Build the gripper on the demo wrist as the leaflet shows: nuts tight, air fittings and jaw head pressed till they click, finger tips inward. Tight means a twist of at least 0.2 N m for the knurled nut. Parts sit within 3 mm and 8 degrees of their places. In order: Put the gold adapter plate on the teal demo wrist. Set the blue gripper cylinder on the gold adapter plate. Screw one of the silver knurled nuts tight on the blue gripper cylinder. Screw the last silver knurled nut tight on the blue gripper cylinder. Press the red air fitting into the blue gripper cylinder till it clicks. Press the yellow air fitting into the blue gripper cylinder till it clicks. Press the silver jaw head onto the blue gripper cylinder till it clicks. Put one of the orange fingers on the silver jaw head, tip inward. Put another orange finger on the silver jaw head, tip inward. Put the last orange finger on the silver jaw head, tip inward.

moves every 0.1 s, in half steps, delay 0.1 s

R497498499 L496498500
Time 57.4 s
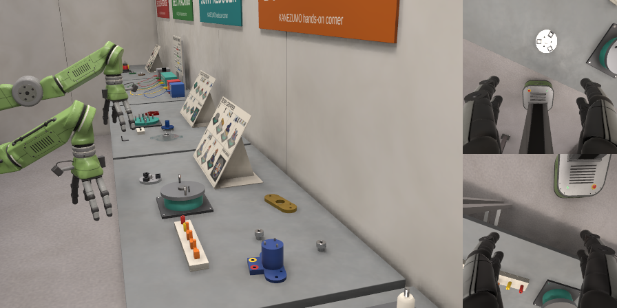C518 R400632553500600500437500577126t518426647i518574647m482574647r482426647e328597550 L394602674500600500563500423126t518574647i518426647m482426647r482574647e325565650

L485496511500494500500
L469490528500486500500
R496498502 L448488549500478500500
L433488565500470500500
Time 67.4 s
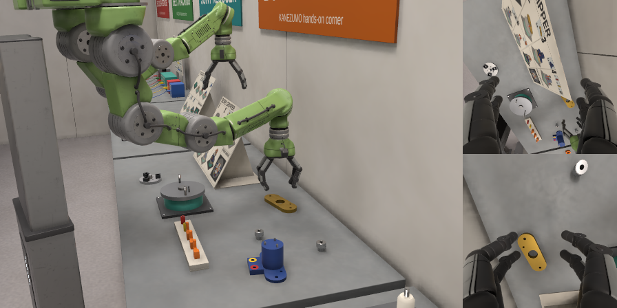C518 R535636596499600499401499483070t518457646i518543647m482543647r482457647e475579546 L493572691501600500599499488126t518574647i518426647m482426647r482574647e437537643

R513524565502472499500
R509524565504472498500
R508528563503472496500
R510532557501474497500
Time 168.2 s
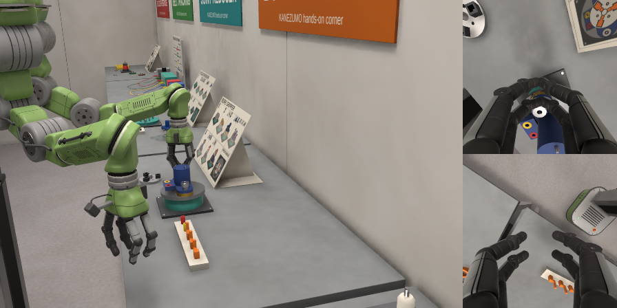C518 R445625474500600500423500564040t518472646i518528647m482528647r482472646e388575525 L453636645501600501599499489000t518502645i518493645m482498643r482505646e376585641

L476500500500440500500
L476502496498440501500
L477500493498440501500
L478498491500440500500
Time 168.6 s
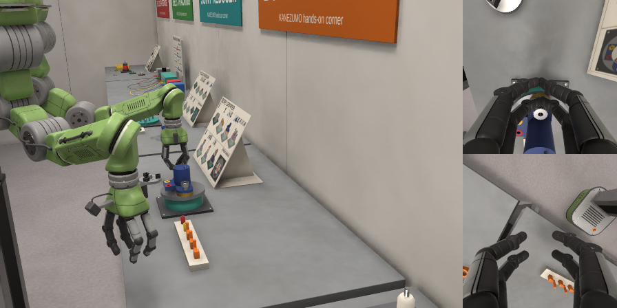C518 R445624475500600500423500564040t518472646i518528647m482528647r482472646e388575525 L448637645501600500595499532000t518502645i518493645m482498643r482506646e372588640

L481498487501440502500
L486500485501440502500
L492500484500452500500
L502502486
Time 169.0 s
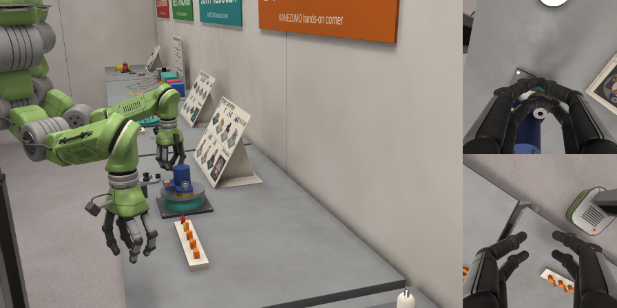C518 R445624475500600500423500564040t518472646i518528647m482528647r482472646e388575525 L444637642500600501572500569000t518502645i518493645m482498643r482506646e369590640

L508500489
L507500492498506501500
L511498495498520501500
L515498499500542500500
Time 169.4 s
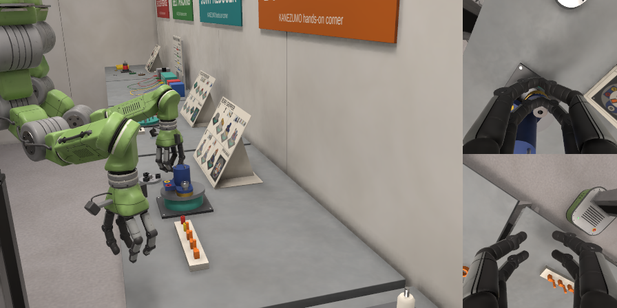C518 R444624475500600500423500564040t518472646i518528647m482528647r482472646e388575525 L445637641500600501565500576000t518502645i518493645m482499643r482505646e370590639

L518498500499556498500
L519498502499560498500
L520498499499562498500
L523500498500562500500
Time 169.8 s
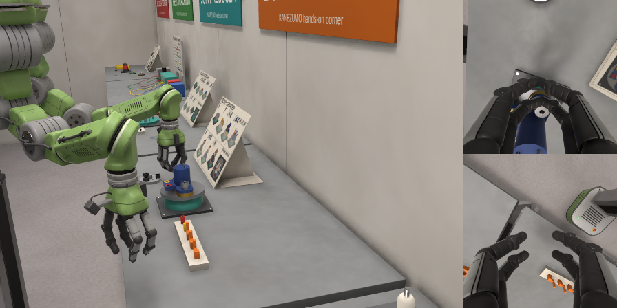C518 R444624475500600500423500564040t518472646i518528647m482528647r482472646e388575525 L446637642500600500586500551000t518502645i518493645m482498643r482505646e371589640

L524500495500562500500
L524498491499562498500
L521498488499562498500r500458465
L519498484497560499500
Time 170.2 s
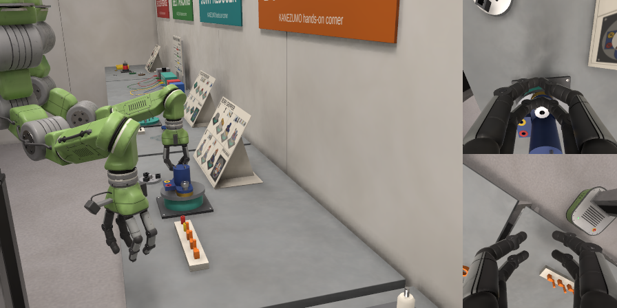C518 R444624476500600500423500564040t518472646i518528647m482528647r482472646e388575525 L450637644500600501599500510000t518502645i518493645m482498643r482504646e374587640

L518496482497560499500
L516494479499560498500
L514494478499550498500r500460466
hold
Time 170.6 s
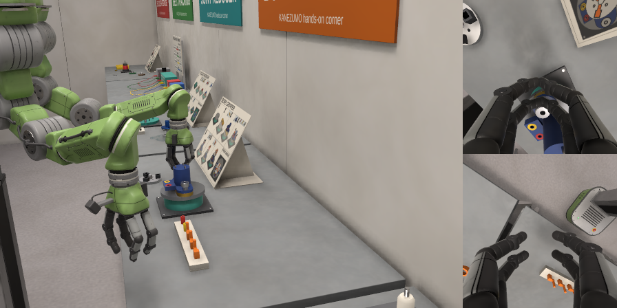C518 R445624476500600500423500564040t518472646i518528647m482528647r482472646e388575525 L453637644500600501595500469000t518502645i518493645m482498643r482504646e377585640

L499496480498508501500
Lr500461467
hold
L498498486
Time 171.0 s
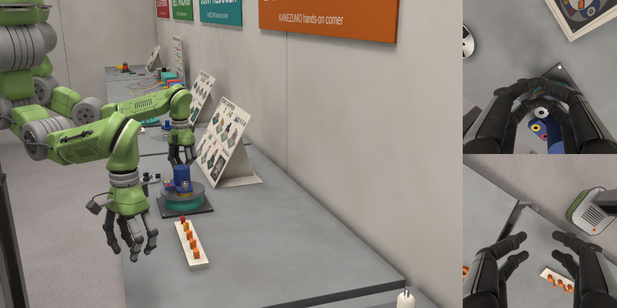C518 R445624476500600500423500564040t518472646i518528647m482528647r482472646e388575525 L455637644500600501591500458000t518502645i518493645m482497643r482503646e378584640

L502498490
L505498496r500460466
L504498500
L504496503
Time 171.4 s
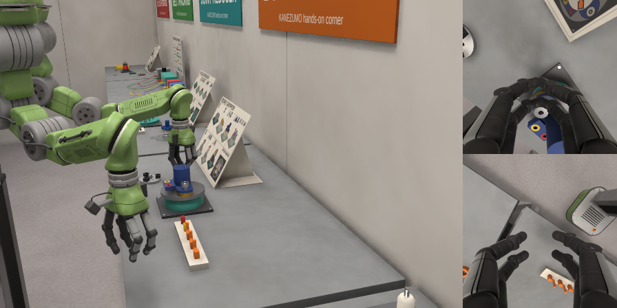C518 R444624475500600500423500564040t518472646i518528647m482528647r482472646e387575525 L455637644500600501591500458000t518502645i518493645m482497643r482503645e379584640

hold
hold
hold
hold
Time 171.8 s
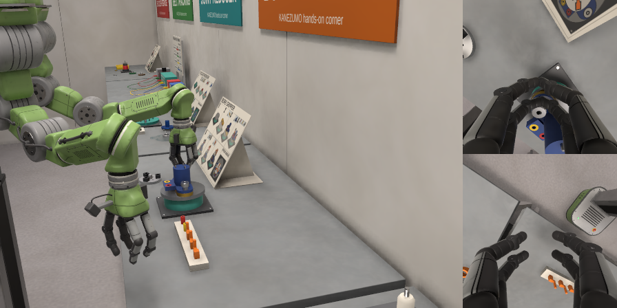C518 R445625474500600500423500564040t518472646i518528647m482528647r482472646e388575525 L456637644500600500591500458000t518502645i518493645m482498643r482505646e379583640

hold
R505502524500504500500t500502500i500497500m500497500r500502500 L500492504t500471479i500541468m500536472r500459466
R515508550500510500500t500504501i500495500m500494500r500504501 L501482506t500482487i500529480m500524483r500470478
R521512576500514500500i500495500 L501470506t500506498i500502496m500497499r500498495
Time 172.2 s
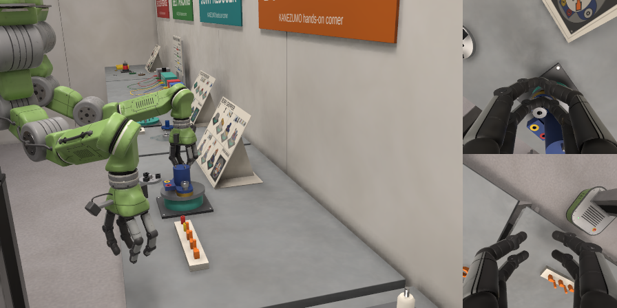C518 R445625476500600500424500565039t518472646i518527647m482528647r482473646e387575526 L456636644500600500591500458000t518502645i518493645m482498643r482506647e379583641

R522514592500518500500t500505500i500495500m500494500r500505500 L496462506t500522501i500481501m500476504r500519500
R524514602500520500500t500502499i500498499m500498499r500502499 L483458526t500523501i500478502m500474504r500521500
R526512605502520499500t500506498i500493498m500493498r500508498 L469462546500498500500t500518502r500519502
R523512604502520499500t500502500i500498500m500498500r500503500 L455470568500496500500m500490501
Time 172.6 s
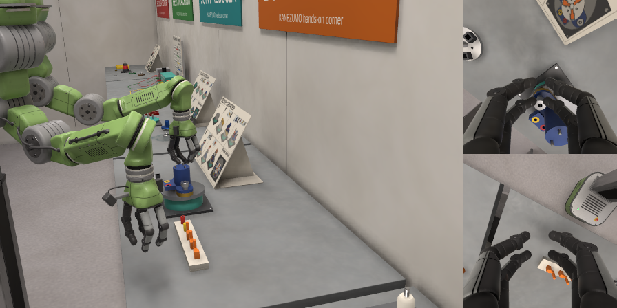C518 R450628494500600499432500574028t518478647i518522647m482521647r482477647e385579533 L455629647501600500591500458023t518520646i518482645m482482646r482519646e379581641

R521514601502520499500t500502499i500496499m500496499r500504499 L448478580500496500500
R521514599502520499500t500506498i500491497m500491497r500509497 L443484589
R519512600502520499500t500501500i500499500m500499500r500501500 L441488590501496502500
R514514604502520499500t500503500i500495499m500495499r500505499 L443490589
